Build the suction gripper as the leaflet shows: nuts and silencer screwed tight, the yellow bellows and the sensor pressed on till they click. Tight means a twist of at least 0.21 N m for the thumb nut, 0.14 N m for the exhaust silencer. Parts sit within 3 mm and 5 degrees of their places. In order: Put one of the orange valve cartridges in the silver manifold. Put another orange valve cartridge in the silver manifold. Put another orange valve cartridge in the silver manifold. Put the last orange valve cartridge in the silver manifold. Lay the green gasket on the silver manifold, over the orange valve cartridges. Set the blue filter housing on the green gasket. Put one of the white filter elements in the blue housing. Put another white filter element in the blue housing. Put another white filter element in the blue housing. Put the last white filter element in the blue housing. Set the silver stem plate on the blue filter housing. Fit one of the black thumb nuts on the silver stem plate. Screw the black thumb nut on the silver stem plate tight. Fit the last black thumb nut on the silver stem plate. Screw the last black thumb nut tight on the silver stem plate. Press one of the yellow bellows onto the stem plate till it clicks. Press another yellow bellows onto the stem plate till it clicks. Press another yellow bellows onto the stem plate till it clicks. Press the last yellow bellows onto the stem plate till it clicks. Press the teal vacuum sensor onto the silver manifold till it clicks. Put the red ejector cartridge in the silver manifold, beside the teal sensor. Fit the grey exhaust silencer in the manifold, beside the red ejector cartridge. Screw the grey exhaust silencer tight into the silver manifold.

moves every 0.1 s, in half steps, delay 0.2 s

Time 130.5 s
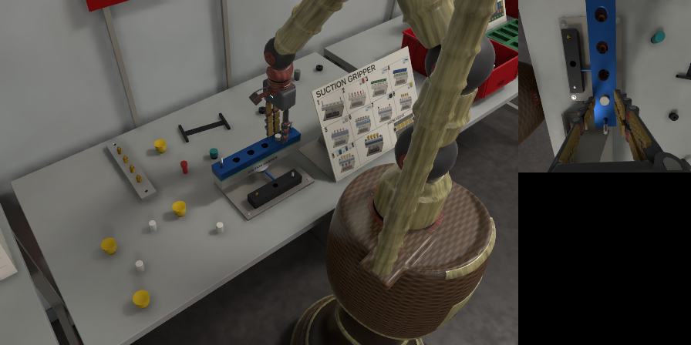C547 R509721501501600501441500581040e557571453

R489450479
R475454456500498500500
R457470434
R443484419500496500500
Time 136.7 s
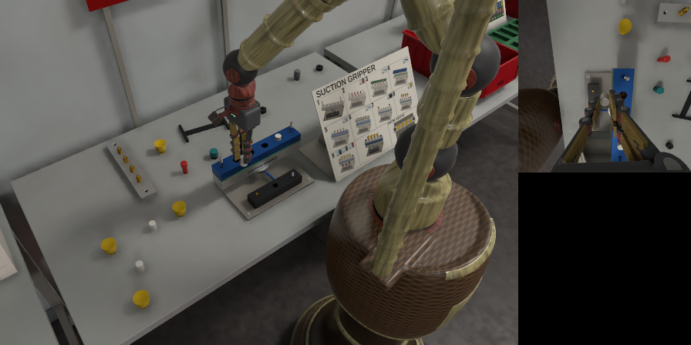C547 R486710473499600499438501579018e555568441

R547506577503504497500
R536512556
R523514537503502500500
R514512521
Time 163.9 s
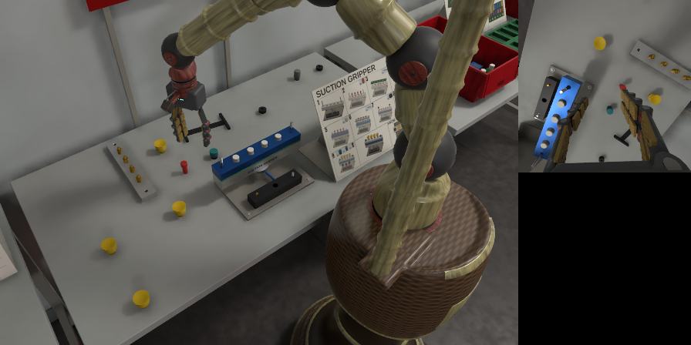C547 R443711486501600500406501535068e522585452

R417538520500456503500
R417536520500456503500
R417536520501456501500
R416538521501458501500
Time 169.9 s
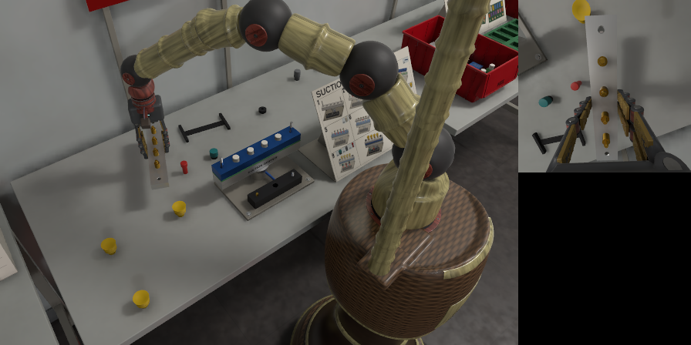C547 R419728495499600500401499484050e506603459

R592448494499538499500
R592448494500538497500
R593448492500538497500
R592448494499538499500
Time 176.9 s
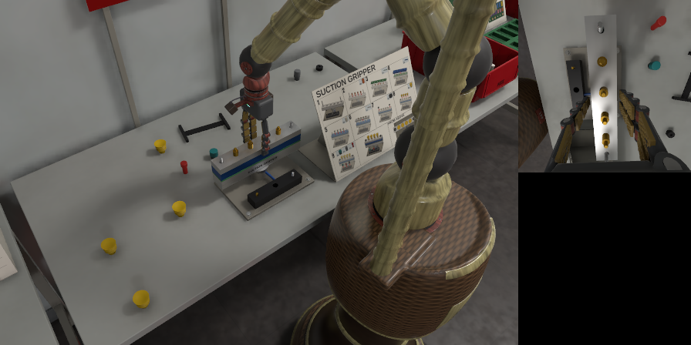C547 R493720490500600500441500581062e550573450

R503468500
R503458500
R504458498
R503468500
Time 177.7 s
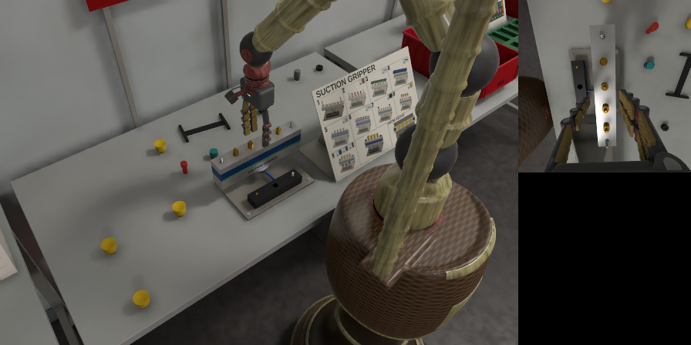C547 R493711490500600500441500581062e555569446

R503496500
hold
B500497500
B498487500
B496473500
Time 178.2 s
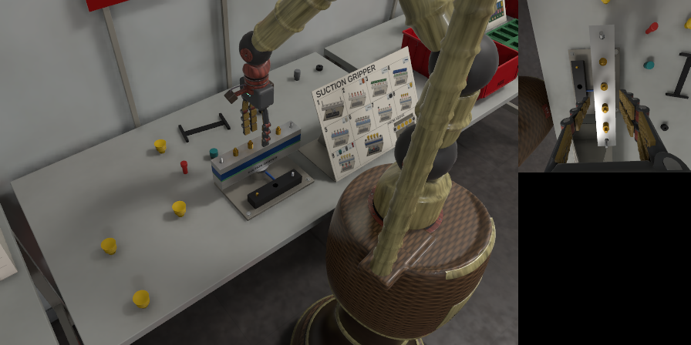C547 R493711490500600500441500581062e555569446

B495460501
B494453501
R506496503 B494454501
B495464500
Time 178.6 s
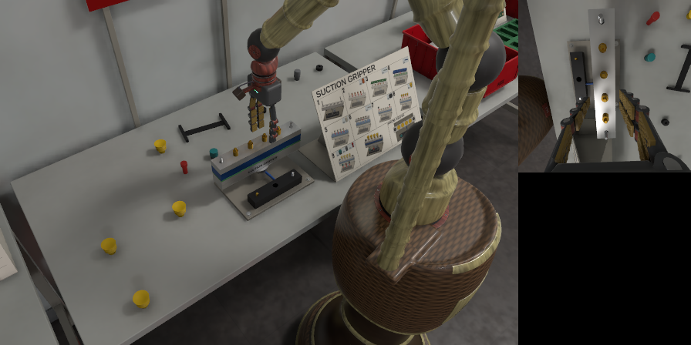C547 R503711497501600500441500581062e567569455

B497479500
hold
hold
hold
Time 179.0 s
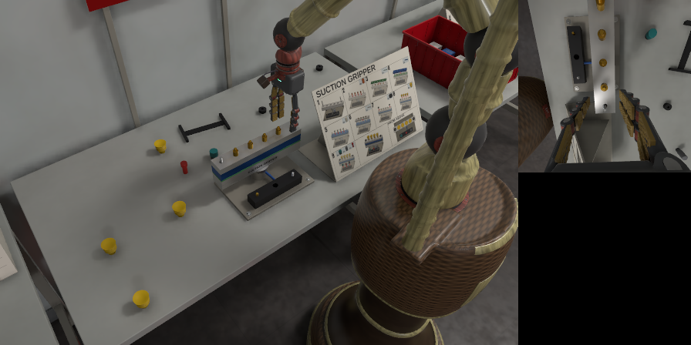C547 R514711505500600499441501581062e575569461

hold
hold
hold
hold
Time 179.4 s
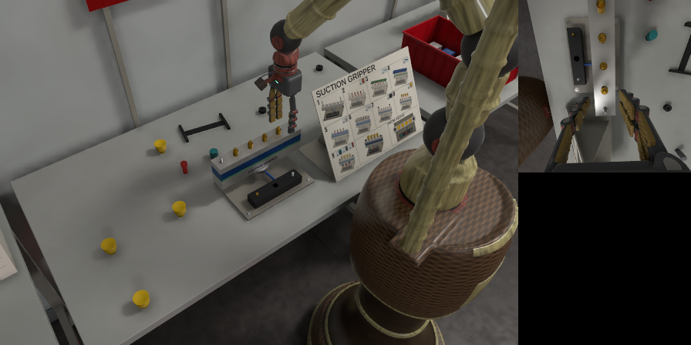C547 R513711504501600500441500581062e575569461

hold
R501496501500498500486
R503492506500494500500
R502482515500482500500
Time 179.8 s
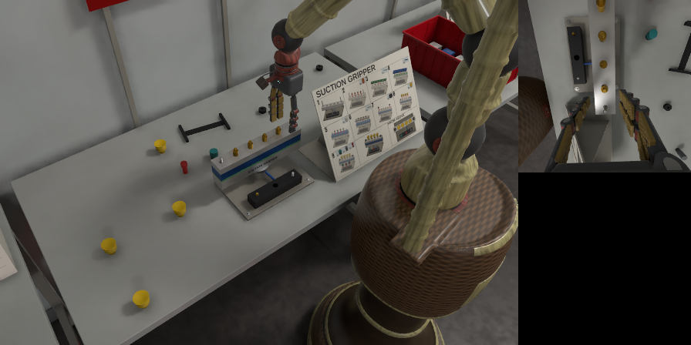C547 R513711504500600500441500581062e575569461

R498474526500468500500
R492472541500448500500
R490476553500434500500
R489490557500426500500
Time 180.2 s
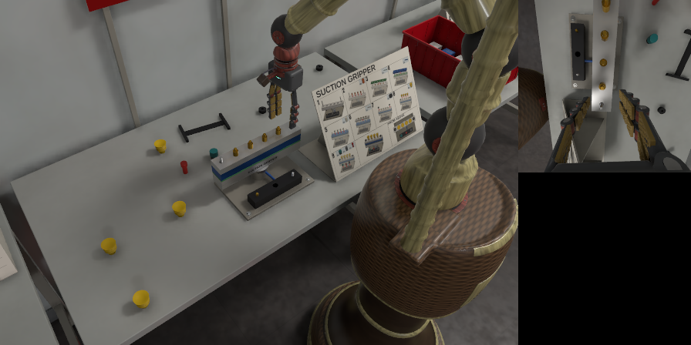C547 R512708508500600500428500570058e575569462

R489502560500426500500
R489516557501426499500
R489524557503426500500
R490530556501426501500
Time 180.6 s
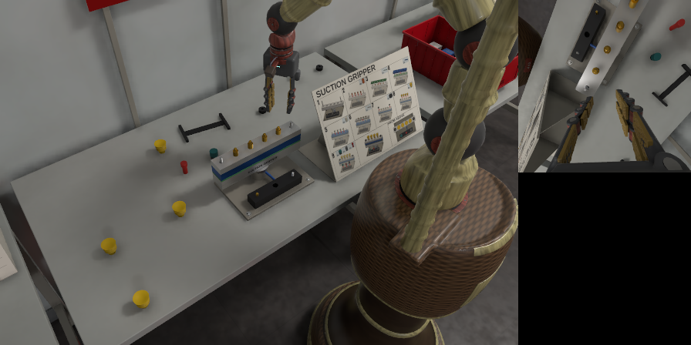C547 R509707520500600499403501525048e571572469

R492528557500426500500
R492528557500426500500
R490528556501426501500
R490530556501428501500
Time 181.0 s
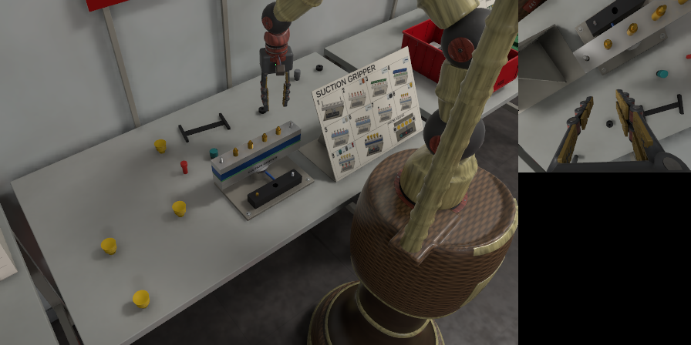C547 R506713532501600499404501472048e565578478

R489528554501428501500
R490530556501428501500
R490528556501426501500
R490528556503426500500
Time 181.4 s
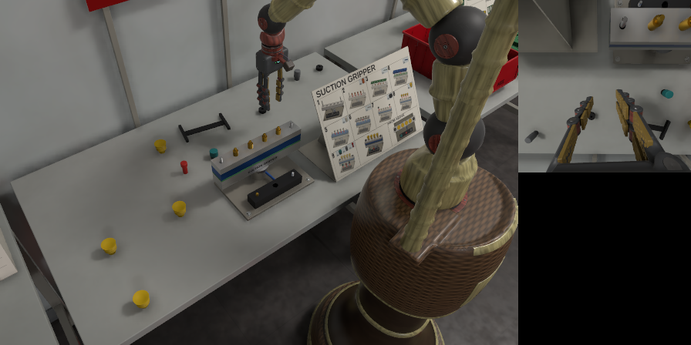C547 R503720543500600499431500428048e560585487

R489528557503426500500
R489530557501428501500
R489530557501428501500
R490528556501428501500
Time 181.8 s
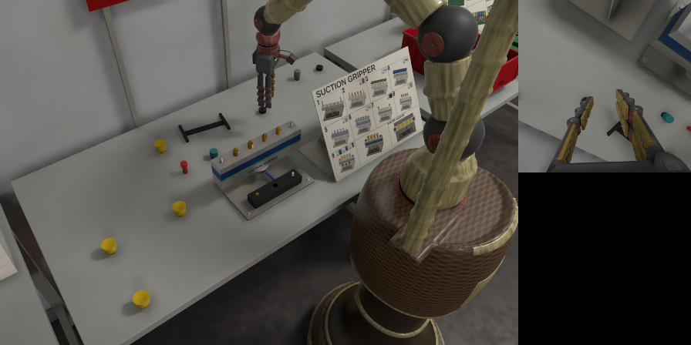C547 R500726555500600500476500403048e555593496

R490528553500428500500
R490530547500436500500
R491534540501446501500
R496530529503462503500
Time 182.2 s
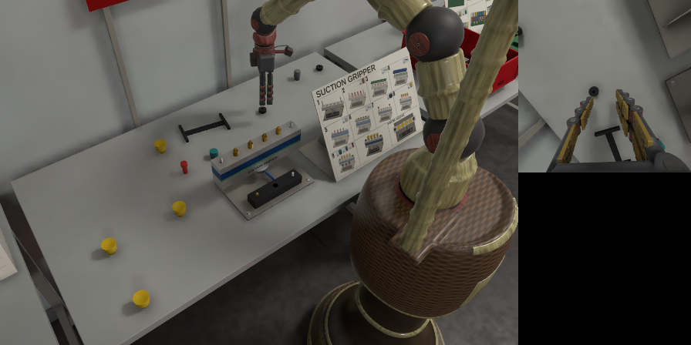C547 R498733567500600499527499404048e552602504

R499522516503478500500
R502512504503490500500
hold
R503498500
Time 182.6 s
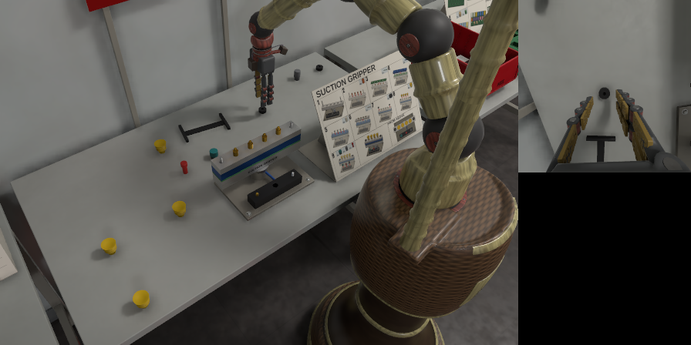C547 R496739572501600500549499413048e550607507

hold
hold
R501498499
hold
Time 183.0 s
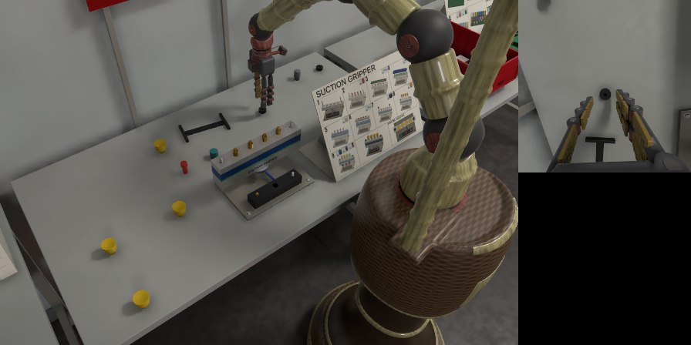C547 R496740572500600500550500413048e550607507

hold
hold
R503496497
hold
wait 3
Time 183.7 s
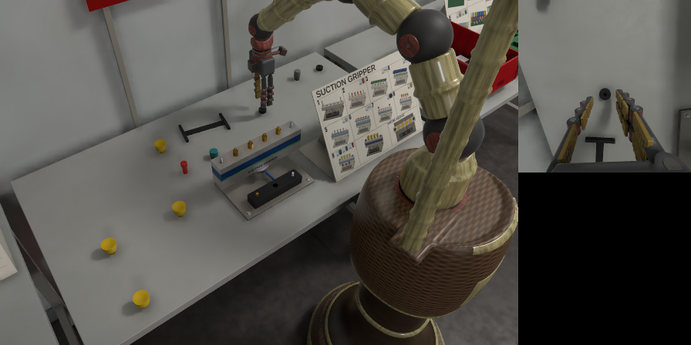C547 R496740572500600500550500413048e550607507

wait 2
R501502499500500500492
R501508499
R504524498
R503538500499500501500
R503542500
R501534499
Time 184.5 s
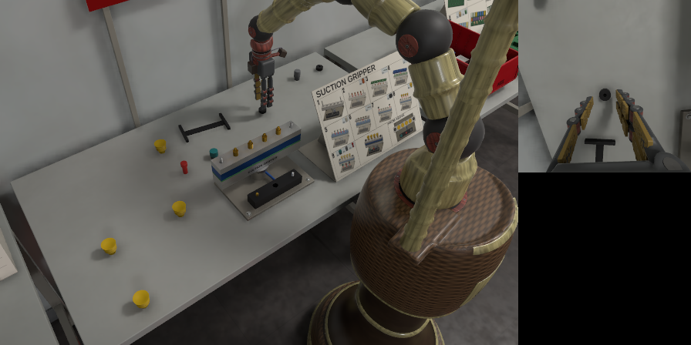C547 R496744572501600500550500413045e549610509

R503522497
R503508497
hold
hold
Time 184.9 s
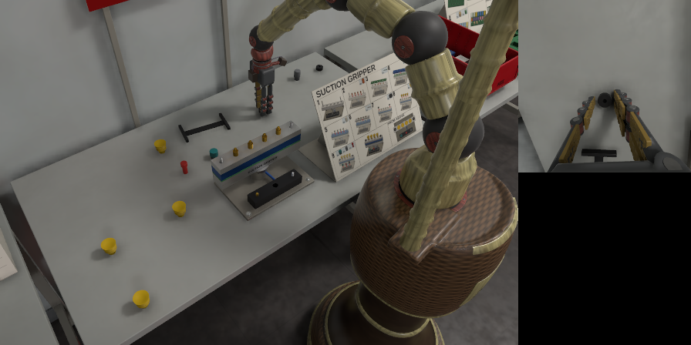C547 R496751572500600500550500413040e548613510

R501498499500500500480
hold
hold
hold
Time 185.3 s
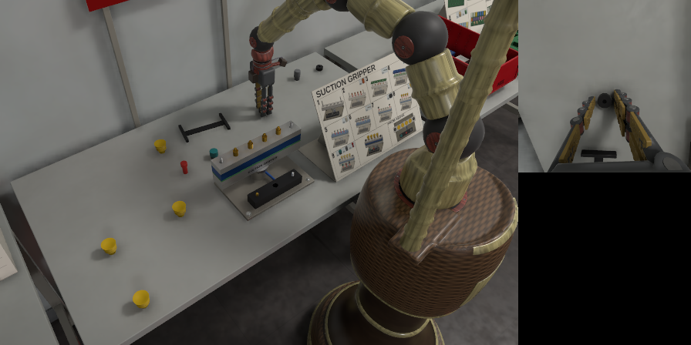C547 R496751572500600500550500413040e548613510

hold
hold
R503496500
hold
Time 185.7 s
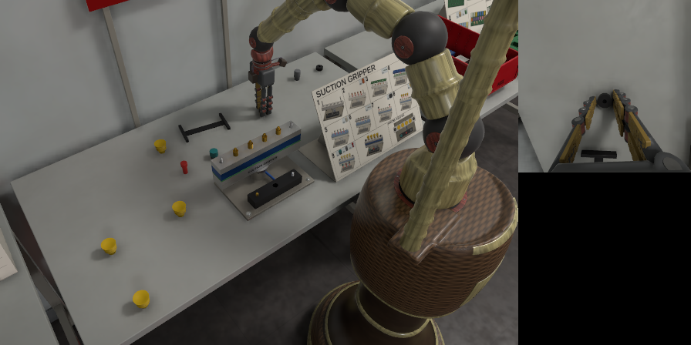C547 R496751572500600500550500413029e548613510

hold
R501496499500500500491
R501494499
R501492499
R501478496
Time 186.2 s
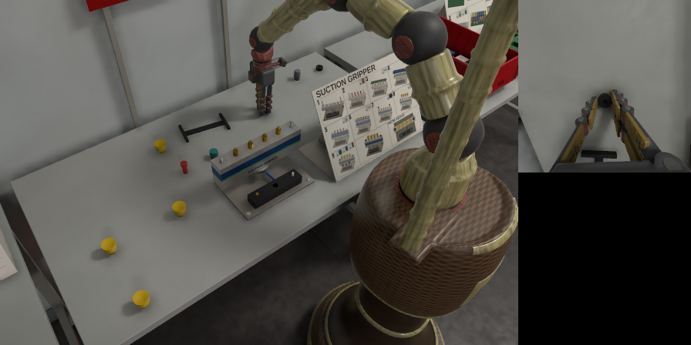C547 R496751572500600500550500413027e548613510

R500460492
R496440475
R487432448500498500500
R481434423
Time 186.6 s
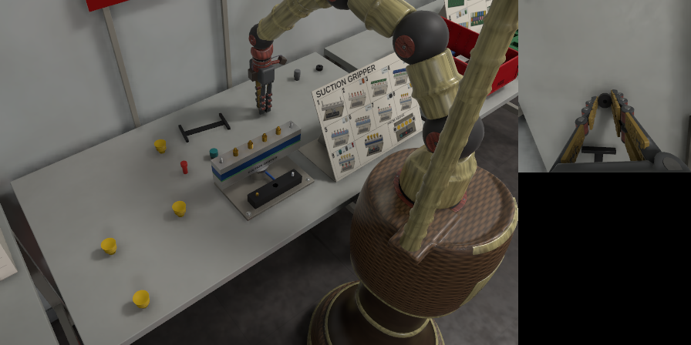C547 R496746571500600500550500413027e549608507

R476442408
R472448402499496499500
R471448404
R472450402497496500500
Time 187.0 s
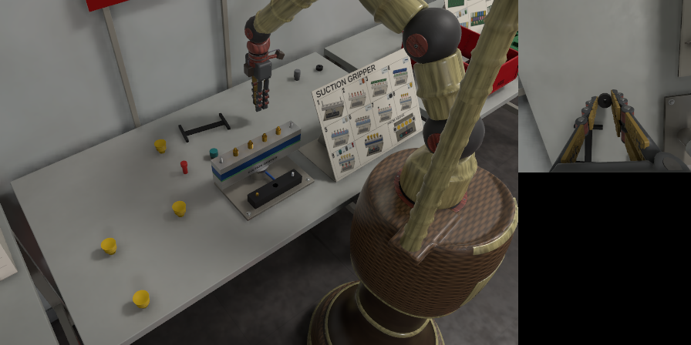C547 R492733555500600501551501414027e550596495

R475450402
R475450402497496500500
R474448401
R472448402
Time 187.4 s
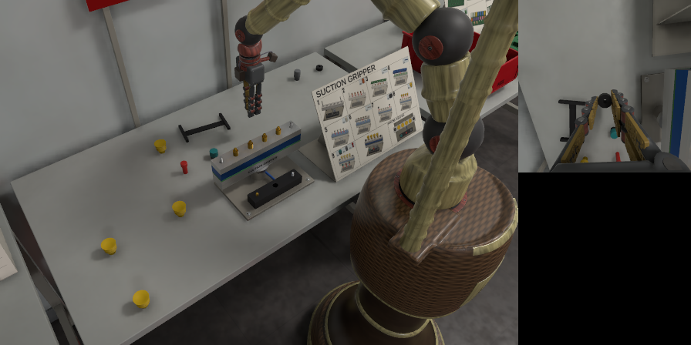C547 R486724535500600501553501415027e551587482

R472448402499498499500
R472450402497496500500
R474450401499496501500
R474452401499496501500
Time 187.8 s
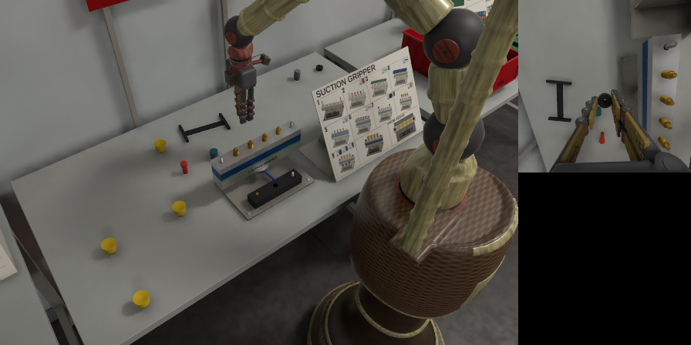C547 R480714515500600500554500416027e553580470

R474454401
R472464397497498500500
R471476395497496500500
R472490399
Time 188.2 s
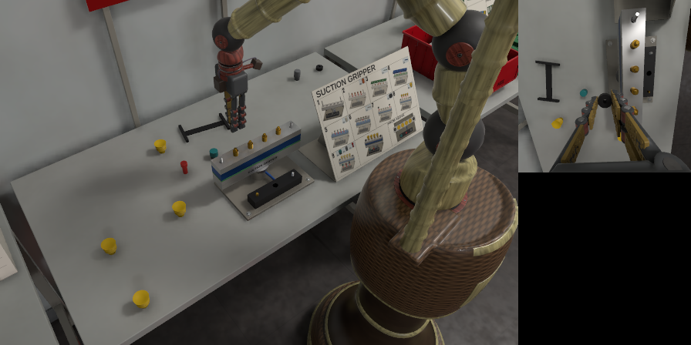C547 R474705494500600501556501417027e555575459

R476502413
R484512434497498500500
R491516459
R496512480
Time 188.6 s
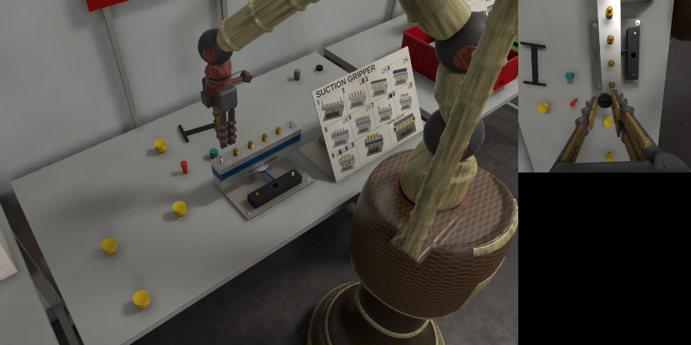C547 R469704475500600500558500418027e552575453

R500506492
R501500496
hold
hold
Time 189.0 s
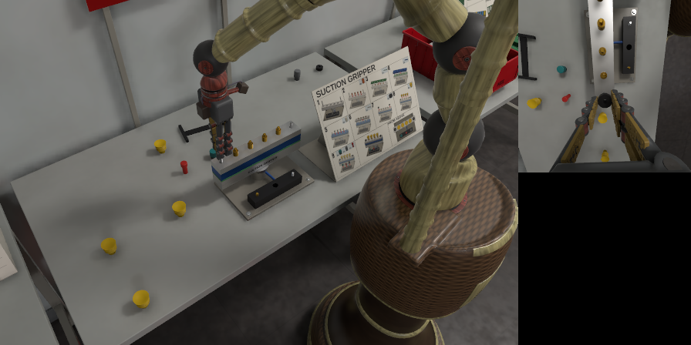C547 R467707471500600499558499419027e551576452

hold
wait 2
R504496501
R506496503
hold
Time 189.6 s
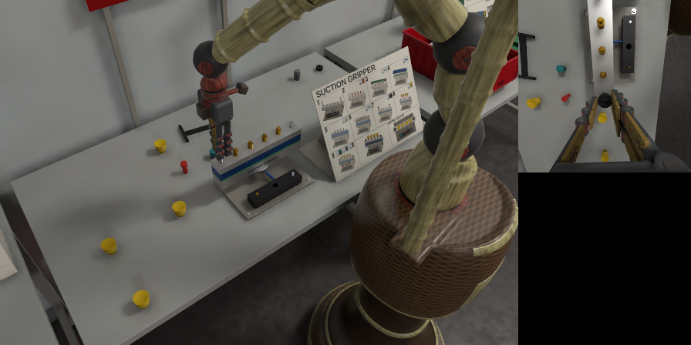C547 R467707471500600499558499419027e551576452

hold
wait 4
R503498500
R500504500
R500508500
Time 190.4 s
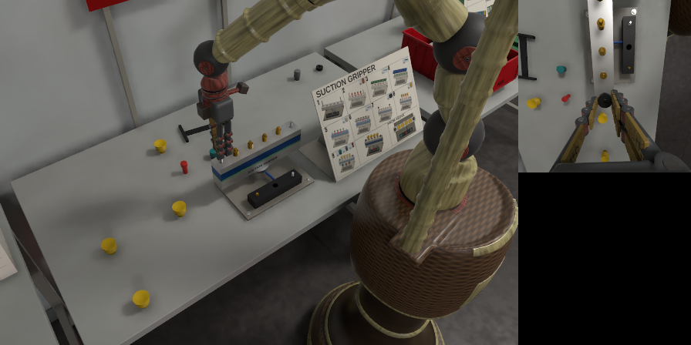C547 R468707471500600499558499419027e551576452

R501508499
R503508500
R504508498
R504508498
